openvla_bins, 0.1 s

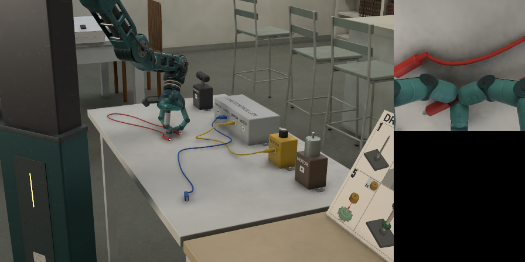R -89 6 2017, 1 94 34, 27 -33 90, 4, tips 0 -12 135, 7 4 134, -10 6 135. Base. Camera 1538, 0 -94 -34

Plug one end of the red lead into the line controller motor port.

134 118 133 137 128 122 1 128 128 128 128 128 128 128 128 128 128 128 128
